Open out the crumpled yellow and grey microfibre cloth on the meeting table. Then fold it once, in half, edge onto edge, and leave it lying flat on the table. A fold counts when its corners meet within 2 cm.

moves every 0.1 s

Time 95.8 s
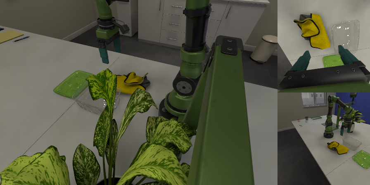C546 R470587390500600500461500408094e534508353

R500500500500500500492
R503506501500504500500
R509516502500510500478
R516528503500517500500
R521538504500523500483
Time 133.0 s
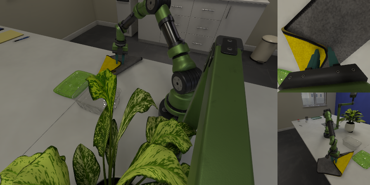C546 R468636450488599499599512503029e518537402

R500500500500500500490
R500500500500500500490
hold
R500500500500500500491
R500500500500500500491
R500500500500500500491
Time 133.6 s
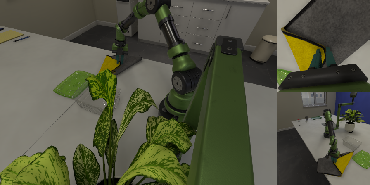C546 R468636450488599499599512503019e518537402

hold
R500500500500500500495
R500500500500500500495
hold
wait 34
R504490495501502497500
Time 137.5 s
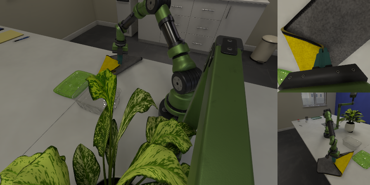C546 R468635450488599499599512503003e518537402

R508480489501505494500
R510475484500506492500
R512475481500507492500
R516475475500511495500
R519475470500516498500
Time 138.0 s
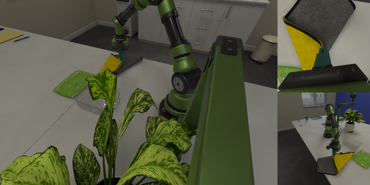C546 R475622439499600501599501487003e519526391

R521476466499519499500
R523479463499520500500
R524484460500521500500
R523489458500522500500
R523496457499523500500
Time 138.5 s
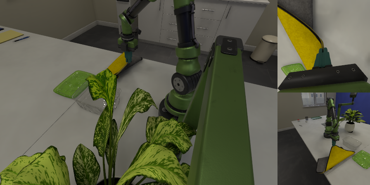C546 R487613419499600502587501451003e529513371

R522502457499524499500
R520508457498524498500
R518512458497522496500
R516517460497521494500
R514520461497521494500
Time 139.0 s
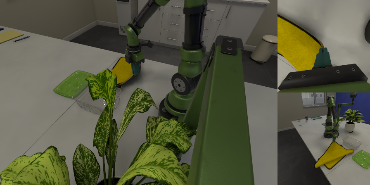C546 R497619397506600498560495420003e535509359

R512521464496520494500
R510520467496518494500
R508518472497514495500
R506516476498510495500
R505515478498508496500
